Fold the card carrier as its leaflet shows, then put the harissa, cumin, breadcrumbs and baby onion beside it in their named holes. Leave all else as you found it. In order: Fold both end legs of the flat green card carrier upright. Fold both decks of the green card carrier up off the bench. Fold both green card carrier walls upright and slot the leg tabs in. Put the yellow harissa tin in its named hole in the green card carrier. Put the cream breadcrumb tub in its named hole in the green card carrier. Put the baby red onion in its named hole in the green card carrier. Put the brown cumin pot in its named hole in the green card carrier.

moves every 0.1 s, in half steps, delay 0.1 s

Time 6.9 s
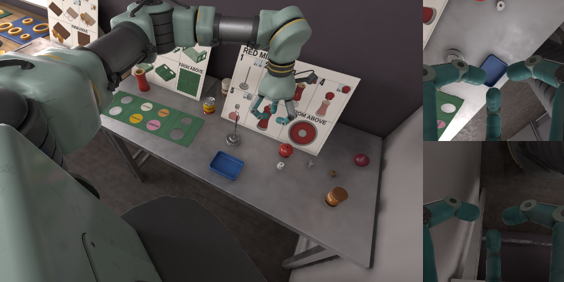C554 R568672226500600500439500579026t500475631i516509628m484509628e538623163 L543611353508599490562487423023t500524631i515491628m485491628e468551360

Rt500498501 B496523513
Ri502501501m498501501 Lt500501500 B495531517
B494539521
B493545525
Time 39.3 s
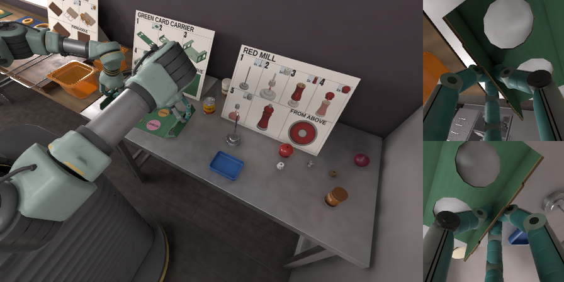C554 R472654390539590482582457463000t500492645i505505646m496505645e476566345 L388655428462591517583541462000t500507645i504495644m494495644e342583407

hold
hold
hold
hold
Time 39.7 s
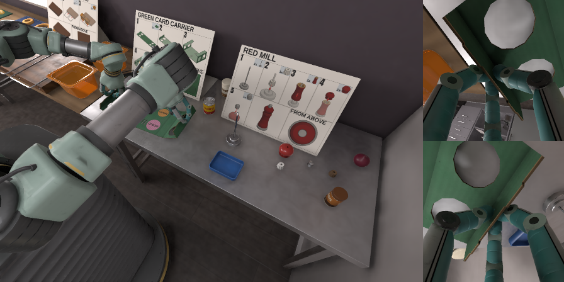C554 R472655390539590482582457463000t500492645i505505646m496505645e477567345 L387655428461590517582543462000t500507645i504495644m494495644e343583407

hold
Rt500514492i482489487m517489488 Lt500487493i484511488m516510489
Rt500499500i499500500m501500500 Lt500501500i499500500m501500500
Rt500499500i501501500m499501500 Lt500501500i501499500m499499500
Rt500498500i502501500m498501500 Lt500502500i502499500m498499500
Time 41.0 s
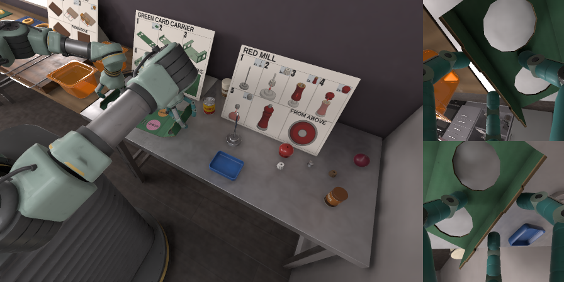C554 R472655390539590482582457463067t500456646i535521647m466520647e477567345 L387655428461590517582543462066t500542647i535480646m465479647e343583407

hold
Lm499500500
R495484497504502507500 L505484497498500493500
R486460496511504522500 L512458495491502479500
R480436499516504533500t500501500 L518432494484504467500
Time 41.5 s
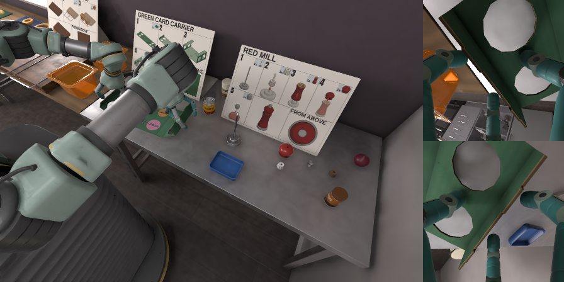C554 R472655390539590482583457463071t500456646i537522646m463521646e477567345 L388655428461590517582543462069t500543647i537479646m463479647e343583407

R477420502520504541500 L521416491482504458500e438484508
R488418499520502543500 L510416494480502457500e430488508
R511426490520500541500 L486424505482500460500e418496505
R541448478519500538500 L456450519481500462500e404512501
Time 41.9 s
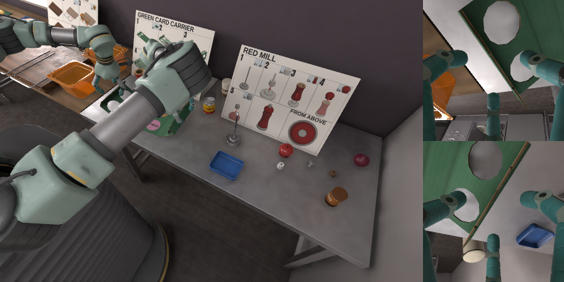C554 R468645390521597490588477458071t500456646i537522646m463521646e486562337 L391645427479597510588523458069t500543647i537479646m463479647e334580408

R572480463515500535500 L427480534483500464500
R589514455514500531500 L411516540486500469500
R592550452512500526500 L406548541488500476500
R575572460509500519500 L423572533491500481500
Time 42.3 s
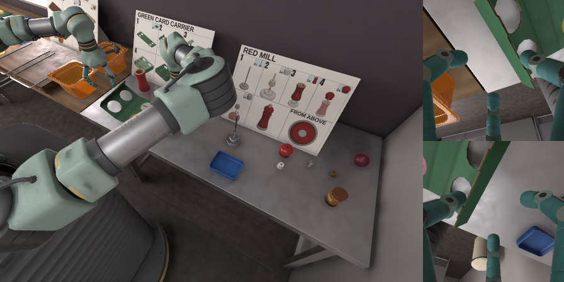C554 R476639387501600499590499457070t500456646i537522646m463521646e499562322 L383640431499600500590501457069t500543647i537479646m463479647e317582408

R551588472508500517500 L446586523492500483500
R526590486507500514500 L472590511493500486500
R507588496507500512500 L491588502495500486500
R491572502508500517500 L508572494493500481500
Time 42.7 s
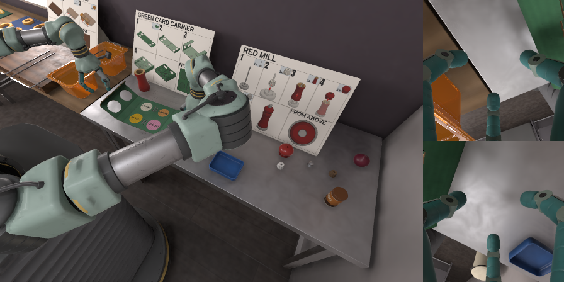C554 R486652382491599504590510457070t500456646i537522646m463521646e506572313 L374652436508600495590490457069t500543647i537479646m463479647e306591405

R475552508512500524500 L522552487490500475500
R463520515515502529500 L534522480487500472500
R454488519512500524500 L544488477490500477500
R449458521508500517500 L550458474492500483500
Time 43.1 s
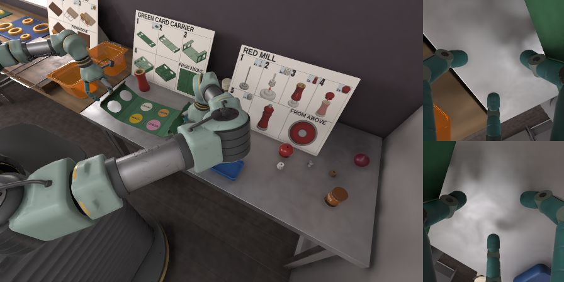C554 R483662383480598509588522458070t500457646i537522646m463521646e507581311 L376662434519598490588478458069t500543647i537479646m463479647e305599403

R442438524504500507500 L556438469
R436432528503500505500t500494501i504502500m496503500 L561432467t500506500i505497500m495497500
R430436531503500503500 L568438464499500496500t500507500
R425454534504500507500t500490500i507504500m493504500 L574454464496500491500t500510500i507496500m493496500
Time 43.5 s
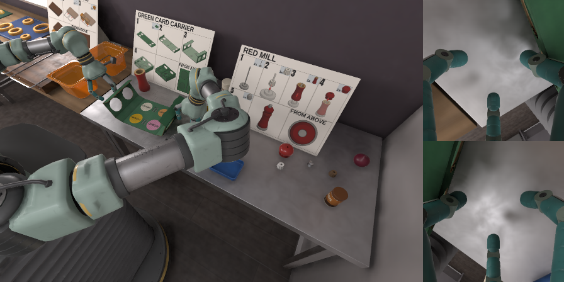C554 R475655387473595513586530459072t500456646i538522646m462522646e506579313 L385655430526596487586470459071t500544647i538478646m462478647e307598404

R423478533507500514500t500490500i506503500m494503500 L574478462494500484500t500510499i506496500m494497500
R425502534510500523500t500491499 L574502464490500477500t500509499
R427524532514500531500t500493500 L570524463486500469500e523566490
R434538528517500536500i501501500 L565538466483500464500m499499500
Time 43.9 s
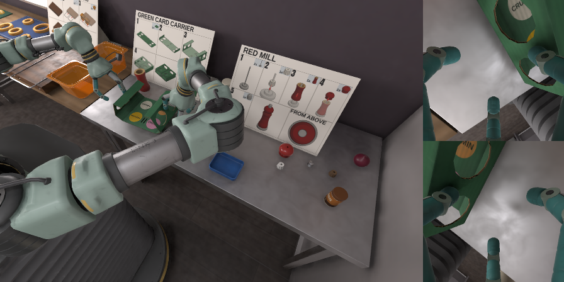C554 R463650393467593515584536460088t500446647i545526646m456526647e503579318 L396650425533593484584464460089t500554646i545474646m455474647e313599405

R442548524519500536500t500497500 L558546470483500464500
R451544520514500526500t500499500 L546542475488500474500t500502501
R463534515504500507500 L536534481498500493500t500501501
R473524509495500488500t500501500 L525524486505500512500t500499501
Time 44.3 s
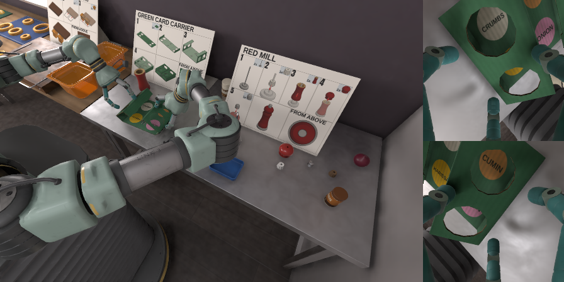C554 R453656398451584523576554464092t500443647i545526646m455526647e503591317 L406656420548584476576446463092t500557646i546473646m455474647e315610402

R480514505486500474500i499499500m501499500 L516518488514500526500t500499500i499502500m501501500
R486512505487500472500t500506500i494495500m506495500 L513516489513500528500t500494500i494505500m507505500
Rt500510500i489491499m512492499 Lt500490499i489508499m512508499
Rt500512500i486490499m514490499 Lt500488500i486510499m515510499
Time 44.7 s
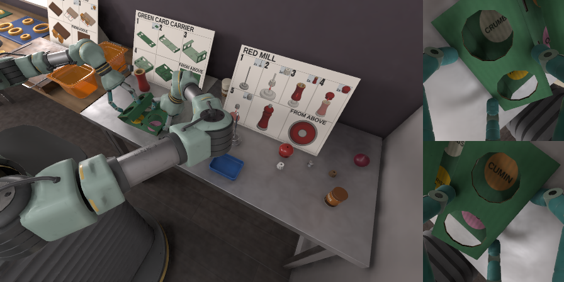C554 R450660399458589519580546462092t500444646i545528646m455527646e499590323 L409659419541589480580454462093t500556646i545472646m454472646e320609403

Ri493494499m507494499 Lt500491500m511508499
R499496498499500498500t500503500i500498500m500498500 Lt500493500i494506500m505506500
R499496498t500499500i504501501m496501501 Lt500495500i498505500m501505500
Rt500497500i505501501m495502501 Lt500496500i500504500m499504500
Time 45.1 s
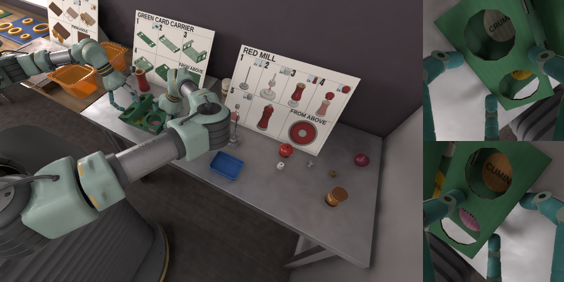C554 R450660399462591518582542461071t500454647i536522646m464522646e498589325 L409660419537591482582459461080t500553647i538474646m462474646e322608404

Rt500496500i505502501m494502501 Lt500497500i501503500m498503500
Ri505502500 Li502503500
Rt500497500m496501500 Lt500498500i503502500m497502500
Ri503501500
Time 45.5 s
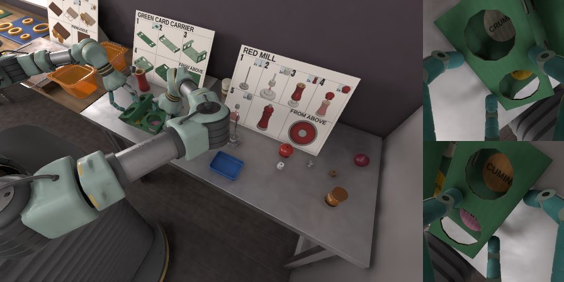C554 R450660399462591517582541461081t500451646i541524647m459524647e498588325 L409660418537591482582459461081t500553647i538474646m462474646e322608404

Rm498501500
R499500498 Lm497501500
R499504498t500497500i503501500m497502500 Lt500499500i502501501
R499506498
R501508498t500497501i502501500
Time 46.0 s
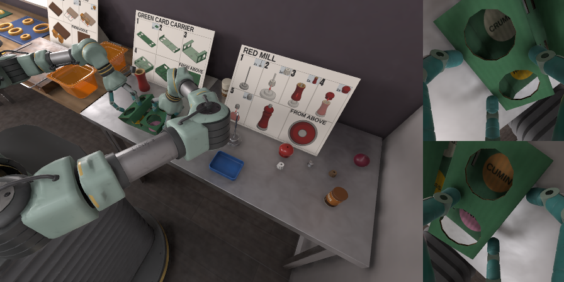C554 R450660399462591517582541461087t500448646i545526647m455526647e498588325 L409660418537591482582459461083t500553647i540474646m459474646e322608404

R501510498t500497501 Li502501500
R501510498
R499508498t500499500
hold
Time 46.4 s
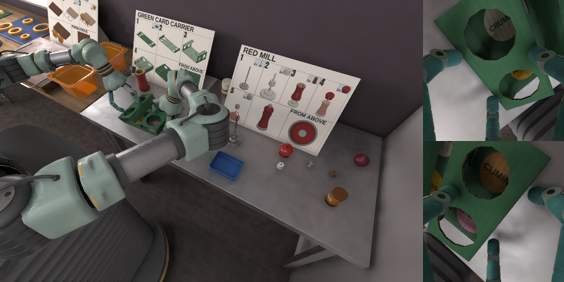C554 R450662399462591517582542461091t500445647i546526647m454526647e498589325 L409660418537591482582459461084t500554647i541474646m459475646e322608404

R499498498
R499494498t500501500
R499490498
R499488498t500502500
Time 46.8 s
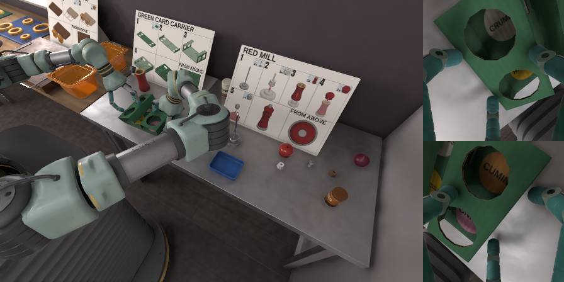C554 R450662399462591517582542461091t500446647i546526647m454527647e498590325 L409660418537591482582459461084t500554647i541475646m459475646e322608404

R499488498
Rt500501499
hold
hold
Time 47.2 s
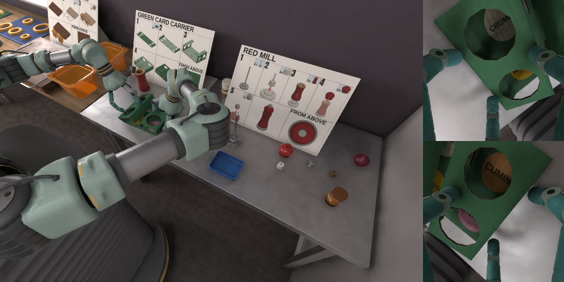C554 R450661399462591517582541461090t500447646i546526647m454527647e498589325 L409660418537591482582459461084t500554647i541474646m459475646e322608404

hold
R498500499499500498500
R498504499499500496500
R498506499498500493500t500500501
R499508498498500493500
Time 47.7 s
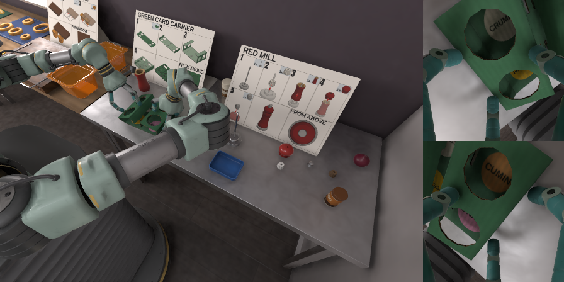C554 R450661399463591517582541461090t500447646i546526647m454527647e498589325 L409660418537591482582459461084t500554647i541474646m459475646e322608404

R499508498496500493500
R501508498498502493500
R501506498498500493500
hold
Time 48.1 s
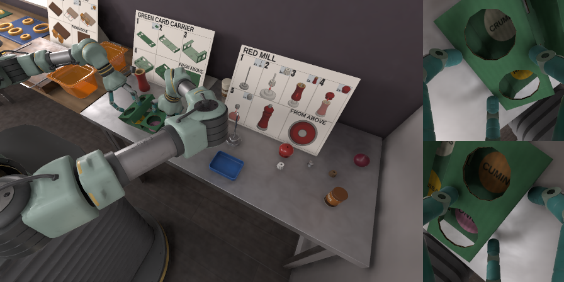C554 R450662399466593516584538460090t500446647i546526647m454527647e497588327 L409660418537591482582459461085t500554647i541475646m458475646e322608404

R499502498
R499496498t500502500
R499492498
R499488498t500503500
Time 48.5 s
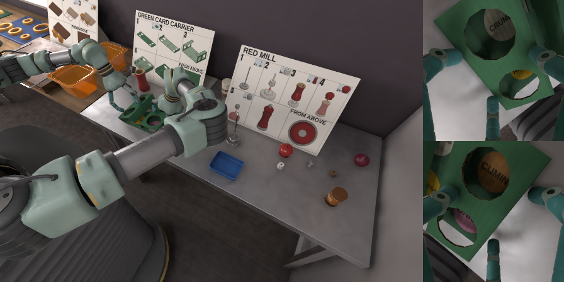C554 R450662399467593516584536460091t500446647i546526647m454527647e497588327 L409660418537591482582459461085t500554647i541475646m458475646e322608404

R499488498
hold
hold
hold
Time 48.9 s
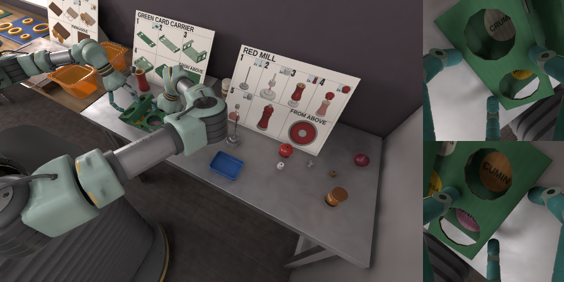C554 R450660399468593515584536460089t500448646i546526647m454527647e496587327 L409660418537591482582459461085t500554647i541475646m458475646e322608404

hold
R499502498
R499504498t500500501
R499508498
hold
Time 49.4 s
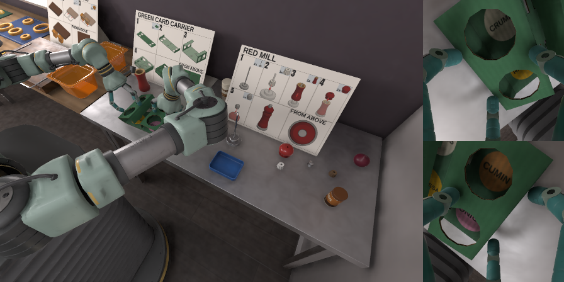C554 R450661399468593515584536460089t500448647i546526647m454527647e496587327 L409660418537591482582459461085t500554647i541475646m458475646e322608404

R501504498t500499500
hold
hold
hold
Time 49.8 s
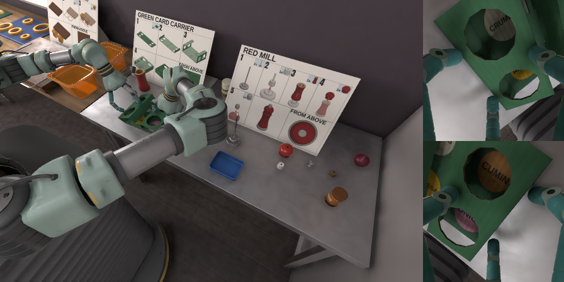C554 R450661399468593515584536460090t500446647i546526647m454527647e496587327 L409660418537591482582459461085t500554647i541475646m458475646e322608404

R499498498
R501494498t500501500
R503492495t500501499
R506494493
hold
Rt500501500
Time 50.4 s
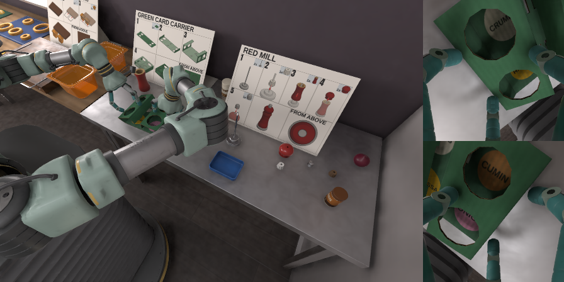C554 R451661399468593515584536460090t500446646i546526647m454527647e497587327 L409660418537591482582459461085t500554647i541475646m458475646e322608404

hold
R501498498
hold
Rt500502501
hold
Rt500503501
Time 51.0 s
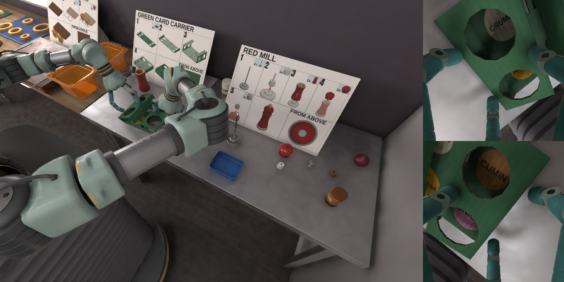C554 R451661398468593515584536460091t500446646i546526647m454527647e497587326 L409660418537591482582459461085t500554647i541475646m458475646e322608404

R501500498t500503500
R501504496
R503506497
R503508497
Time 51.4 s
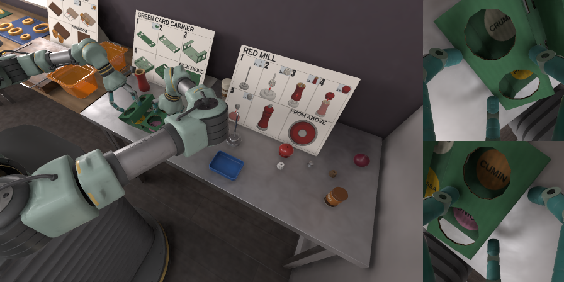C554 R451661398468593515584536460090t500447647i546526647m454527647e497587326 L409660418537591482582459461085t500554647i541475646m458475646e322608404

hold
R501508498499502498500
hold
hold
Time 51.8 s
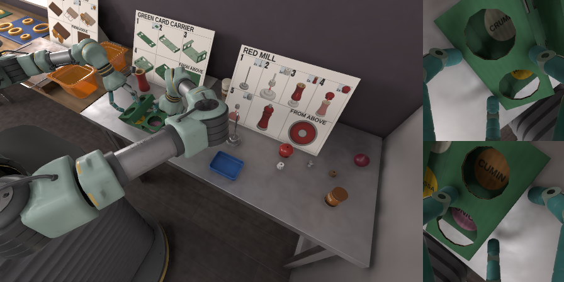C554 R452662398468593516584536460090t500446647i546526647m454527647e497587326 L409660418537591482582459461085t500554647i542475646m458475646e322608404

R501502498499500498500t500503500
R499496498500500500500t500504500
R499492498
R499488498
R499488498
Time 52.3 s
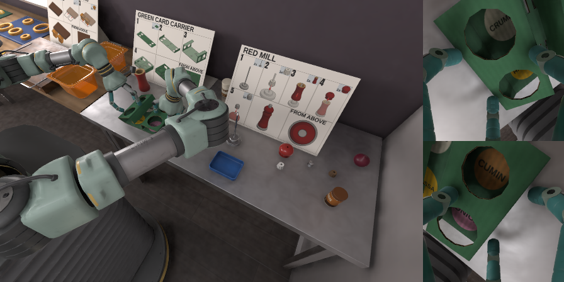C554 R452662398467593516584536460090t500447647i546526647m454527647e497587326 L409660418537591482582459461085t500554647i542475646m458475646e322608404

hold
hold
hold
Rt500501500
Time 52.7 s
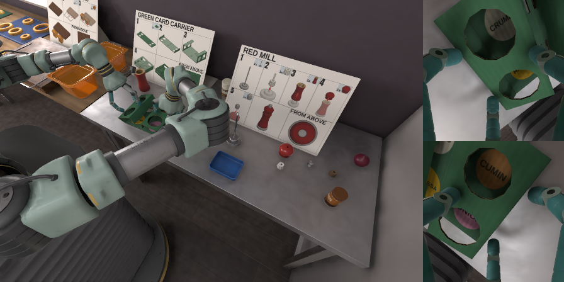C554 R452660398468593516584536460089t500449647i546526647m454527647e497587326 L409660418537591482582459461085t500554647i542475646m458475646e322608404

hold
Rt500500499
R496498499
R496500501t500499500
R494502500
R496504501
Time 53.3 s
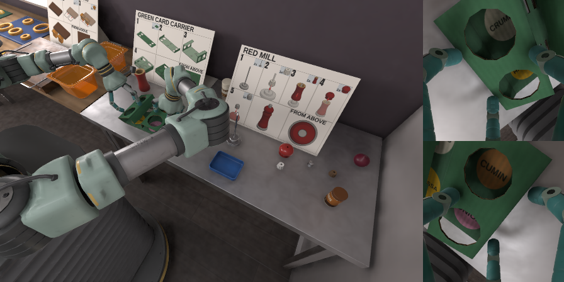C554 R451660398468593516584536460089t500448646i546526647m454527647e497586326 L409660418537591482582459461085t500554647i542475646m458475646e322608404

hold
hold
Rt500499501
hold
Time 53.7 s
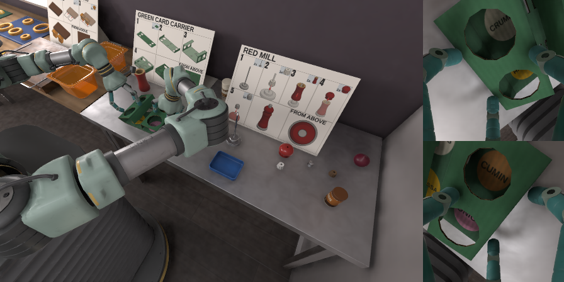C554 R451661399468593516584536460089t500448646i546526647m454527647e497587326 L409660418537591482582459461085t500554647i542475646m458475646e322608404

hold
hold
R499502498
R499504498
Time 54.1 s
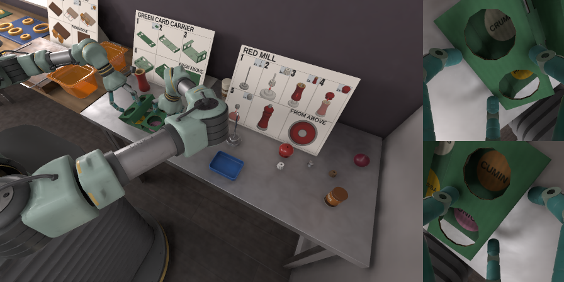C554 R451661399468593516584536460090t500447647i546526647m454527647e497587326 L409660418537591482582459461085t500554647i542475646m458475646e322608404

R499508498499500498500
R499508498
hold
Rt500501500
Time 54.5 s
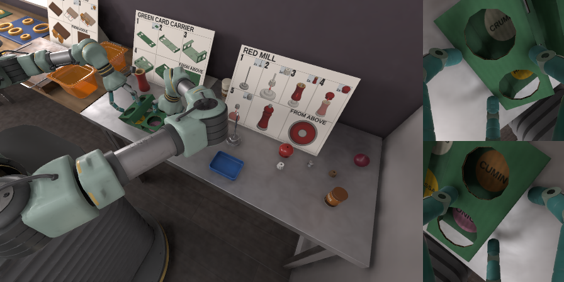C554 R451662399468594515584535460091t500446647i546526647m454527647e497587327 L409660418537591482582459461085t500554647i542475646m458475646e322608404

Rt500501499
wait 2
Rt500502500
hold
Rt500503501
R499500498499500498500 L498500499
R492490500497500495500 L491502502498500493500
R485480500496500491500t500503500 L484506504494500484500
R484478500496500491500t500503500 L482512504490500477500
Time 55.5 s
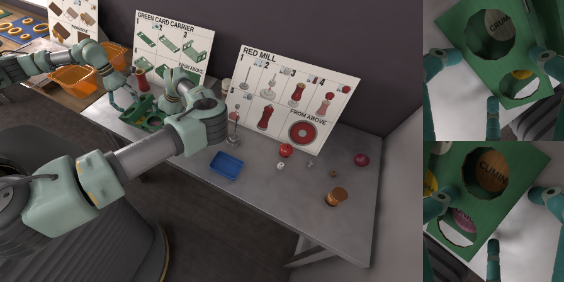C554 R451662399468594515584535459090t500446647i546526647m454527647e496587327 L409660418537591482582458461085t500554647i542475646m458475646e321608403

R487482501 L487516503487500472500
Rt500499500 L499514498489500478500
L510510492
L518502488
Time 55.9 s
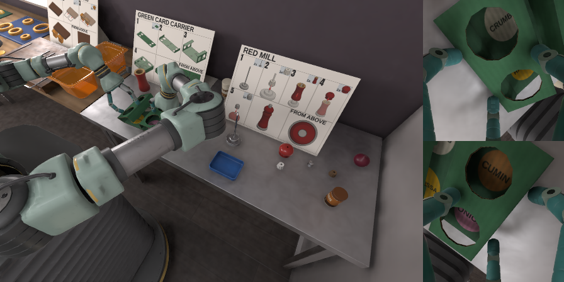C554 R449660399472595514586531459089t500449647i546526647m454527647e495585329 L408662419549584476576446464087t500556647i542475646m458475646e316613401

Rt500499500 L522498487501500502500
L520494487504500509500
L518492486508502515500
Rm500498500 L518488488509502519500
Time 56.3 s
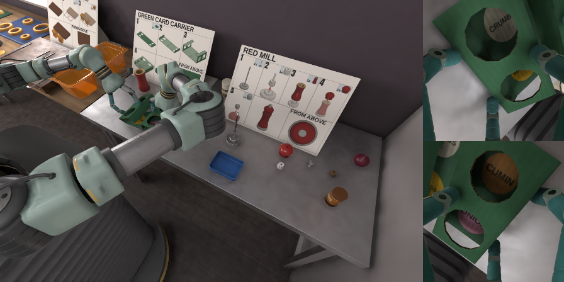C554 R449660399472595513586531459091t500447647i546528647m454528647e495584329 L410662418549584476576445464087t500555647i542474646m458474646e317614401

Ri500497500m500497500 L520486489512500524500
Ri500496500m501496500 L522486487512500524500
Rm501495500 L523486485512500524500i503502500m497501500
Ri500495500m501494500 L525488484510502523500
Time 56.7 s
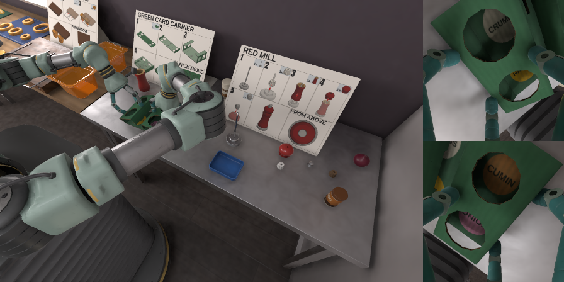C554 R450660399473595513586530459092t500447647i546529647m454530647e495584329 L412661417539590481581456461087t500553647i542472646m458472646e323609403

Ri500494500 L525490484511502522500
Rm501493500
Ri500493500 L513494489
Rm501492500
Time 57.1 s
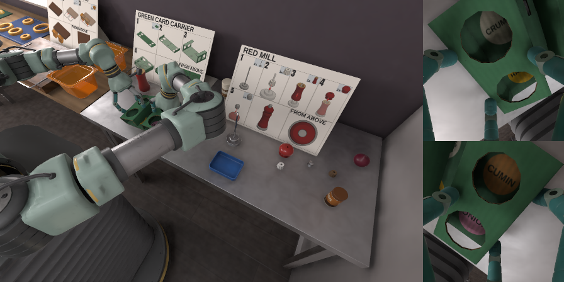C554 R450660399473595513586530459092t500447647i546529647m454529647e495584329 L414660416528595486586469459090t500552647i543469646m457469646e330604405

Ri500492500
Rm501491500 L506498491
Ri500492500
Rm501491499 L504498493
R496500499501500502500i499492500m501491499 L492498500496500493500
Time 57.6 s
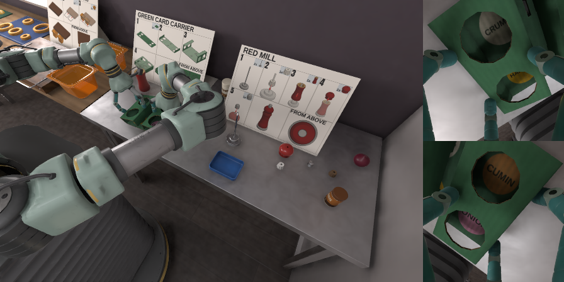C554 R450660399473595513586530458091t500447647i546528647m454528647e495584329 L414660416527595487586470459090t500552647i543469646m456469646e331603405

R501504496501500504500i499491499m501491499 L478498506492500483500
R503508495503500505500i499492500m501491500 L468504512488500474500
R503510495503500505500 L465508513486502467500
R503508495i499497500m501496500 L470510511484500467500i498504500m502504500
